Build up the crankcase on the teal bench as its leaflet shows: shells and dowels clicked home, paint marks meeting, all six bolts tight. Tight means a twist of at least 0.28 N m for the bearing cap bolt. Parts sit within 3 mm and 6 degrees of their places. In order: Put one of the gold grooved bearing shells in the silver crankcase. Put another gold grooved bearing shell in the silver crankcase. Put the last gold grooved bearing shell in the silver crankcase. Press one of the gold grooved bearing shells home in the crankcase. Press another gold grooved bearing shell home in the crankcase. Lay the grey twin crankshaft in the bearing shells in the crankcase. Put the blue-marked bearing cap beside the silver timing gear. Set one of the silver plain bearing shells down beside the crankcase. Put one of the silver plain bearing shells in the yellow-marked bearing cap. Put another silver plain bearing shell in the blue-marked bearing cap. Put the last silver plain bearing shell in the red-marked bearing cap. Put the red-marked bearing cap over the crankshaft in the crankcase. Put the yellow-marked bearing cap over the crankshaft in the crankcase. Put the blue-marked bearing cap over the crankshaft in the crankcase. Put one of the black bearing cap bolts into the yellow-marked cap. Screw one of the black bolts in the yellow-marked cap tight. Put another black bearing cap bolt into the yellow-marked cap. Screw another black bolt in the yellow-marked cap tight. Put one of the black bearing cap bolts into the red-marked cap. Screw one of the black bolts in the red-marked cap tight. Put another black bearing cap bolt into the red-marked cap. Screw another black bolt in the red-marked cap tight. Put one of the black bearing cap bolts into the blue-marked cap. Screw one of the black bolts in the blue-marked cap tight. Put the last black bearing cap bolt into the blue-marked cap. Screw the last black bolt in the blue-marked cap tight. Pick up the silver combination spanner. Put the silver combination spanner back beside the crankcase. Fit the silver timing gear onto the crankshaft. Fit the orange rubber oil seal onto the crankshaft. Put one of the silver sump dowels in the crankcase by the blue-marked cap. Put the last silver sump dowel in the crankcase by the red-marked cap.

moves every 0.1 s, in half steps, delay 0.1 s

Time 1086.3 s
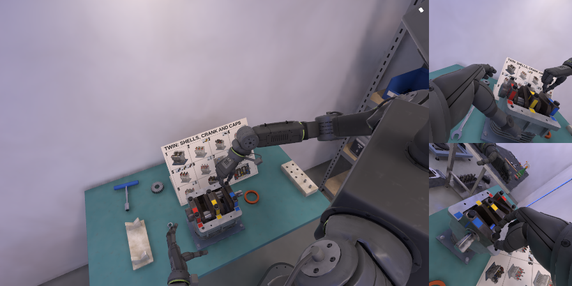C546 R498686377500600500415500447006t505526604i521553605m505537556r491536550l482534545e591639400 L468687324550535579578520441081t512525595i518396595m503396596r490396593l476399575e472619234

Rt505509499i496491498l500500501
Rt508510499i494489497
Rt509506499i496493497r500499501
Ri497493497m500500501
Ri497493497
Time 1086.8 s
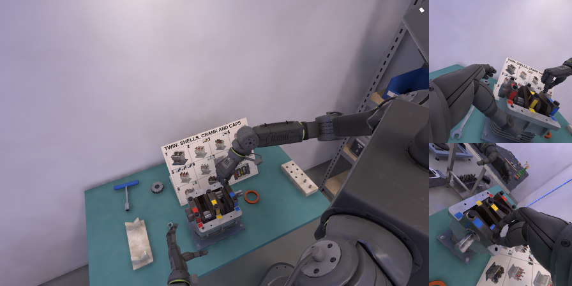C546 R499686377500600500415500447000t505533605i521547605m505537558r491535551l482534546e591639400 L468687324550535579578520441081t512525595i518396595m503396596r490396593l476399575e472619234

Rt508507498i496492497
Rt508507497
Rt509508497i497492497l500500501
Ri497491496
hold
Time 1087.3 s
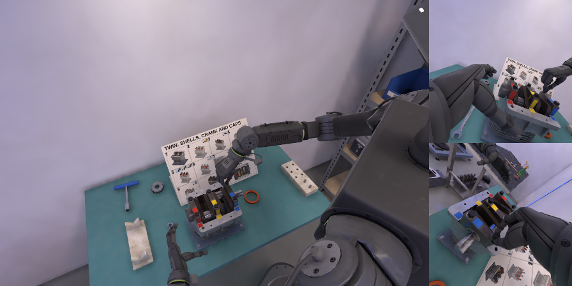C546 R498686377500600500415500447001t508530605i517549605m505537559r491535552l482534547e591639400 L468687324550535579578520441081t512525595i518396595m503396596r490396593l476399575e472619234

Rt507511496
Rt503500500i498501500
Rt503497500i499504500
Rt502496500i499504500
Rt498497499i502503499
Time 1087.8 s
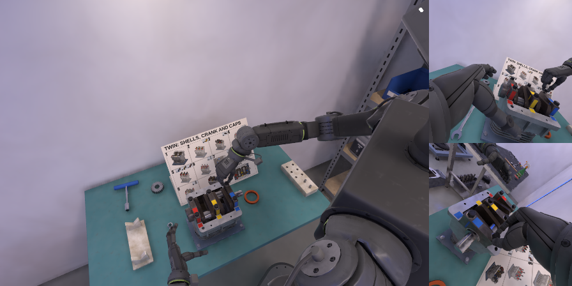C546 R499686377500600500415500447005t513527605i513552605m505538559r491535552l482534547e591639400 L468687324550535579578520441081t512525595i518396595m503396596r490396593l476399575e472619234

Rt493500500i506501500
Rt490503500i510497500
Rt490505500i509495500
Rt496507499i504494499
Rt502509499i498492499
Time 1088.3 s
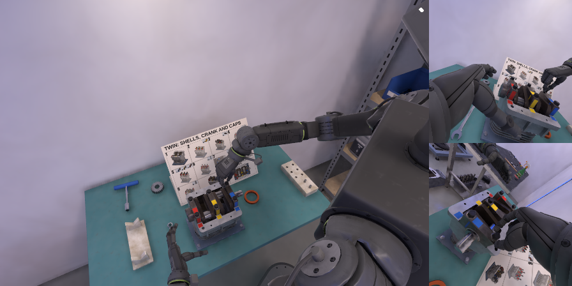C546 R499686377500600500415500447005t504527605i523552605m505538559r491535552l482534547e591639400 L468687324550535579578520441081t512525595i518396595m503396596r490396593l476399575e472619234

Rt508510499i495490498
Rt509506500
Rt509505499
Ri497493497
Rt508507498i496492497
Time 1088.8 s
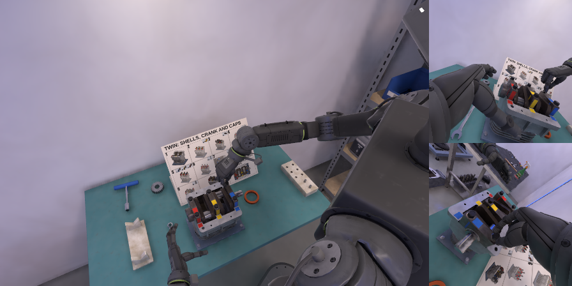C546 R498686377500600500415500447000t505532605i521548605m505538559r491535552l482534547e591639400 L468687324550535579578520441081t512525595i518396595m503396596r490396593l476399575e472619234

Rt508507497i496492496
Rt509508497i496492496
Ri497491496
Rt508510497i497491497
hold
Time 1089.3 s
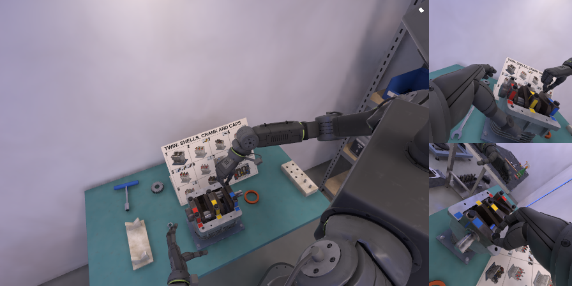C546 R498686377500600500415500447002t509529605i516550605m505538559r491535552l482534547e591639400 L468687324550535579578520441081t512525595i518396595m503396596r490396593l476399575e472619234

Rt503500500i498500500
Rt502498500i499502500
Rt502496499i499504499
R502500500t500497499i500503499
Rt496498500i505502500
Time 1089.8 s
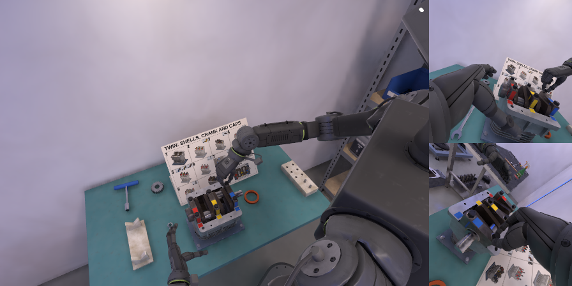C546 R499686377500600500415500447006t513526605i513553605m505538559r491535552l482534547e591639400 L468687324550535579578520441081t512525595i518396595m503396596r490396593l476399575e472619234

Rt491502500i509499500
Rt489505500i510496500
Rt493506500i506494500
Rt500507500i501493499
Rt506510499i496490498
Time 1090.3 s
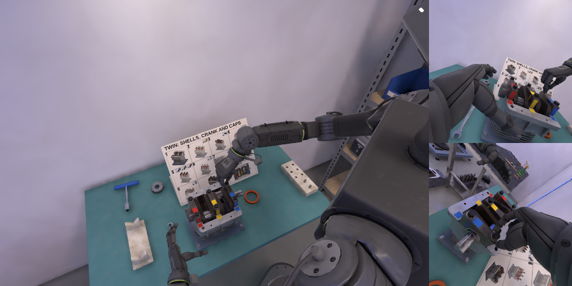C546 R498686377500600500415500447003t502528605i523551605m505538559r491535552l482534547e591639400 L468687324550535579578520441081t512525595i518396595m503396596r490396593l476399575e472619234

Rt509510498i495489497
Rt509506499i496492498
Ri496493497
hold
Rt508507498i496492496
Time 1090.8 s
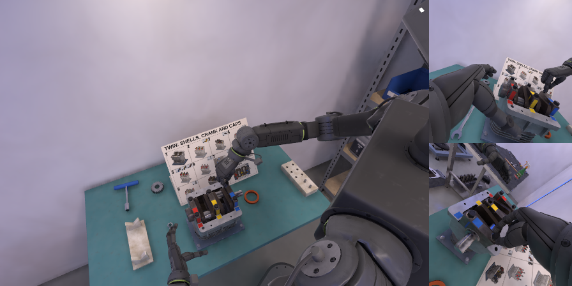C546 R498686377500600500415500447000t505532605i521548605m505538559r491535552l482534547e591639400 L468687324550535579578520441081t512525595i518396595m503396596r490396593l476399575e472619234

Rt508508497i496492496
Rt508509496i496491496
Rt508510496
hold
Ri500490497
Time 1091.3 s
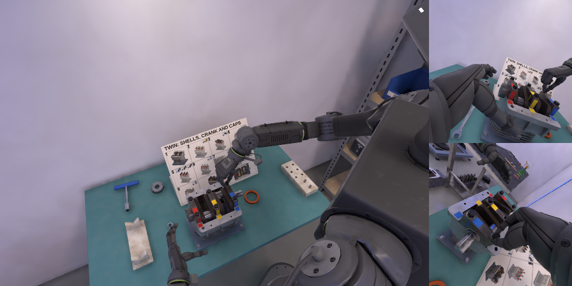C546 R498686377500600500415500447002t510529605i515550605m505538559r491535552l482534547e591639400 L468687324550535579578520441081t512525595i518396595m503396596r490396593l476399575e472619234

Rt503499500i499501500
Rt502496500i498504500
Ri499504500
Rt497498500i502503500
Rt492500500i507500500
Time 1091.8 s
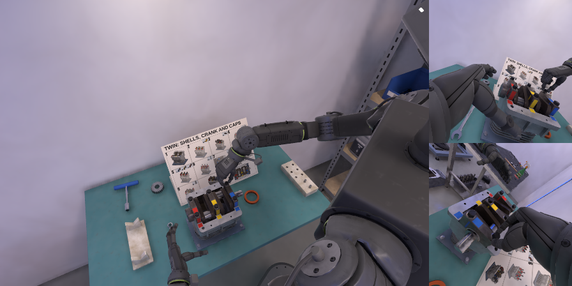C546 R499686377500600500415500447007t513526605i513553605m505538559r491535552l482534547e591639400 L468687324550535579578520441081t512525595i518396595m503396596r490396593l476399575e472619234

Rt489504500i510497500
Rt491505500i509495500
Rt497507499i503494499
Rt504509499i497491498
Rt509511498i495489497
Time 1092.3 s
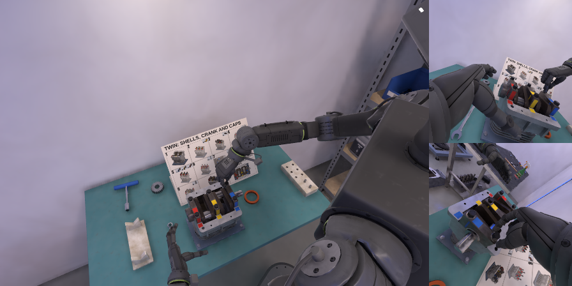C546 R498686377500600500415500447001t502529605i524550605m505538559r491535552l482534547e591639400 L468687324550535579578520441081t512525595i518396595m503396596r490396593l476399575e472619234

Rt509506499i495492497
Ri496492497
Rt509506499
Rt508507498i497492497
Rt509507497
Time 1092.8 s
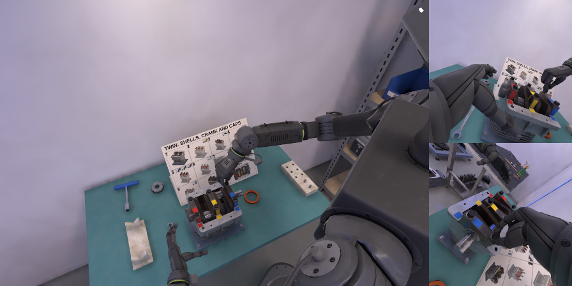C546 R498686377500600500415500447000t506532605i520549605m505538559r491535552l482534547e591639400 L468687324550535579578520441081t512525595i518396595m503396596r490396593l476399575e472619234

Rt509508497i497491496
Ri497490496
Rt508510497i497490496
hold
Rt503500500i498500500
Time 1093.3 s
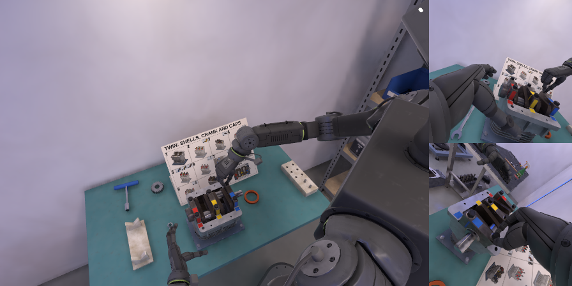C546 R498686377500600500415500447002t510529605i515550605m505538559r491535552l482534547e591639400 L468687324550535579578520441081t512525595i518396595m503396596r490396593l476399575e472619234

Rt503497500i499503500
Rt502496500i499504500
Rt499497499i501503499
Rt494499500i506501500
Rt490502500i509498500
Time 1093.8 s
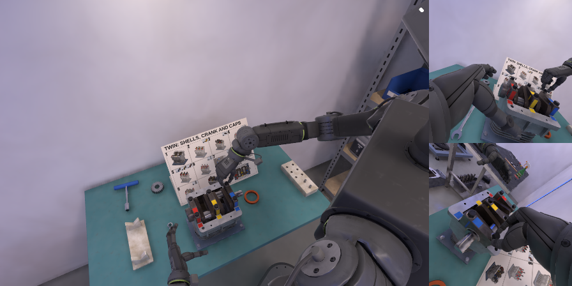C546 R499686377500600500415500447008t513525605i513554605m505538559r491535552l482534547e591639400 L468687324550535579578520441081t512525595i518396595m503396596r490396593l476399575e472619234

Rt490505500i510495500
Rt494507499i505494499
Rt502508499i500493499
Rt507510499i495490498
Rt509510499i495489497
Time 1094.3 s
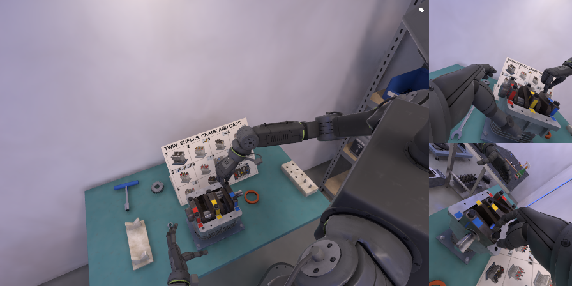C546 R498686377500600500415500447001t502530604i524549605m505538559r491535552l482534547e591639400 L468687324550535579578520441081t512525595i518396595m503396596r490396593l476399575e472619234

Rt509506499i496492497
Ri496492497
hold
Rt509507498i496492496
Rt509508497i496491496
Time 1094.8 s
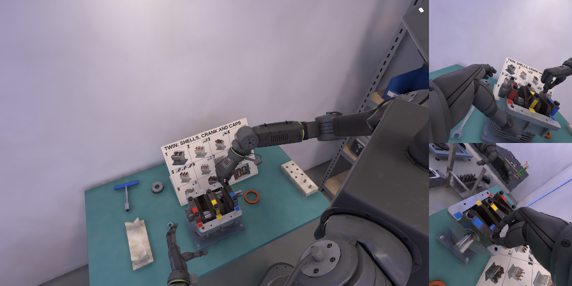C546 R498686377500600500415500447000t506531605i520549606m505538559r491535552l482534547e591639400 L468687324550535579578520441081t512525595i518396595m503396596r490396593l476399575e472619234

Ri496491496
Rt509509496
hold
hold
Rt503498500i499502500
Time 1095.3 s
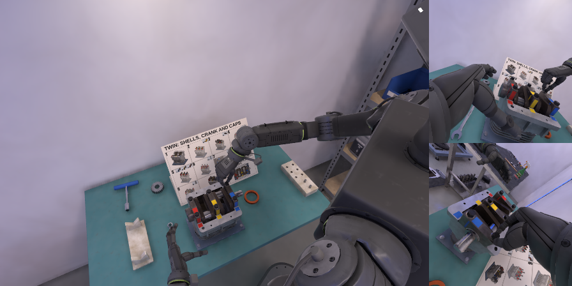C546 R498687378500600500415500447001t511530604i514550605m505538559r491535552l482534547e591639400 L468687324550535579578519441081t512525595i518396595m503396596r490396593l476399575e472619234

Rt503494501i499505500
Rt502495501
Rt497497500i503502500
Rt492501500i508499500
Rt489504500i510496500
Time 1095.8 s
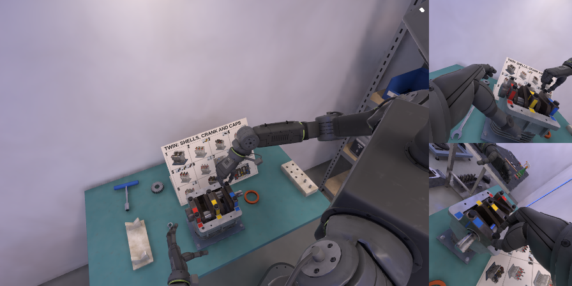C546 R499686377500600500415500447008t512525605i514555605m505538559r491535552l482534547e591639400 L469687324550535579578520441081t512525595i518396595m503396596r490396593l476399575e472619233

Rt492506500i507494500
Rt499508499i502493499
Rt505510499i497491498
Rt508510498i495490497
Rt509506499i496492497
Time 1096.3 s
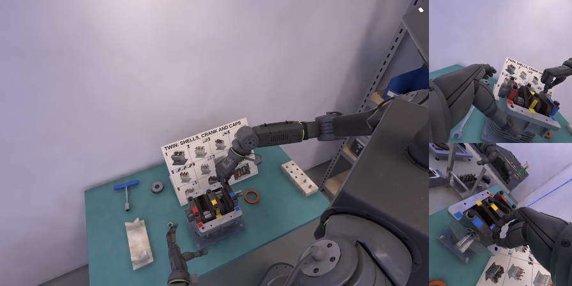C546 R498686377500600500415500447000t503531604i523548605m505538559r491535552l482534547e591639400 L468687324550535579578520441081t512525595i518396595m503396596r490396593l476399575e472619234

Ri496493497
hold
Rt508507498i496493497
Rt508508497
Rt509509497i496492497
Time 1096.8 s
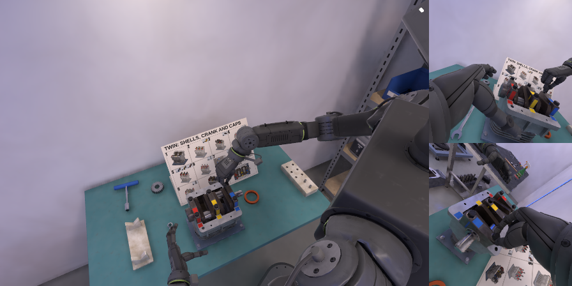C546 R498686377500600500415500447000t506531605i519549605m505538559r491535552l482534547e591639400 L468687324550535579578520441081t512525595i518396595m503396596r490396593l476399575e472619234

Rt509509497
hold
Rt508511496
Rt504500500i498501500
Rt503497500i498504500
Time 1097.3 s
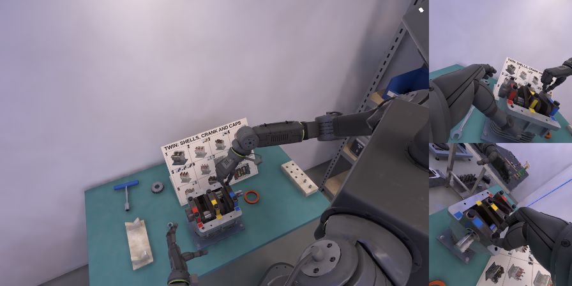C546 R498686377500600500415500447003t511528605i515550605m505538559r491535552l482534547e591639400 L468687324550535579578520441081t512525595i518396595m503396596r490396593l476399575e472619234

Rt502496499i498505499
Rt499497499i502503499
R502500500t493500500i506501500
Rt490503500i510497500
Rt490505500i509495500
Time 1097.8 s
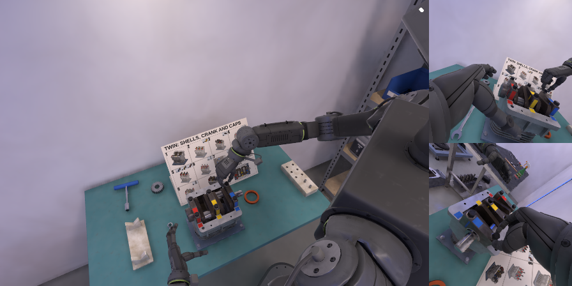C546 R498686377500600500415500447008t509525604i517554605m505538559r491535552l482534547e591639400 L468687324550535579578520441081t512525595i518396595m503396596r490396593l476399575e472619234

Rt496507500i504494500
Rt502509500i498492499
Rt508510499i495490497
Rt509507499
Ri496492497
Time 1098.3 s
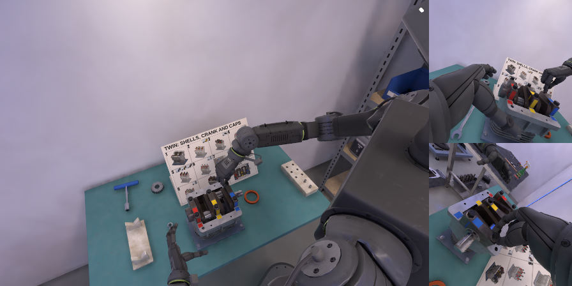C546 R498687377500600500415500447000t504533605i522548605m505538559r491535552l482534547e591639399 L468687324550535579578520441081t512525595i518396595m503396596r490396593l476399575e472619234

Rt508505499
Rt508506498i496492497
Rt508507497
Rt509508497i496491496
hold
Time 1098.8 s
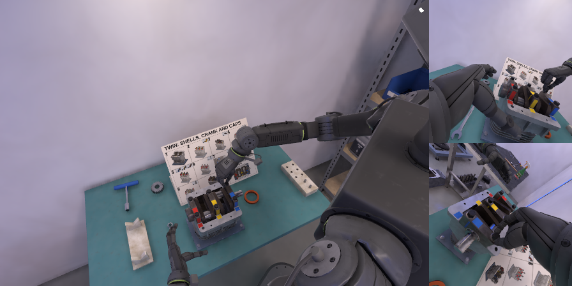C546 R498687377500600500415500447000t507530604i518549605m505538559r491535552l482534547e591639399 L468687324550535579578520441081t512525595i518396595m503396596r490396593l476399575e472619234

Rt508510497i497490496
hold
R504498500t504500500i499500500
Rt503498499i500503500
Rt502496500i499504500
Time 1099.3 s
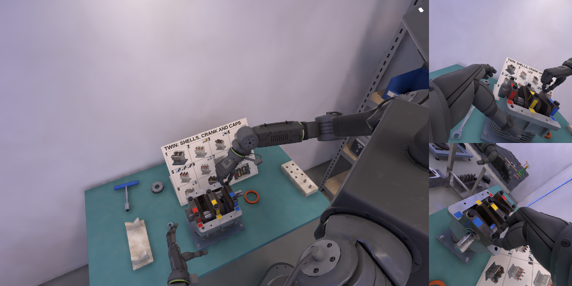C546 R498687377500600500415500447004t512528605i513551605m505538559r491535552l482534547e591639399 L468687324550535579578520441081t512525595i518396595m503396596r490396593l476399575e472619234

Rt499497499i500503499
Rt495499500i505501500
Rt490502500i509499500
Rt489505500i510496500
Rt493506500i506494500
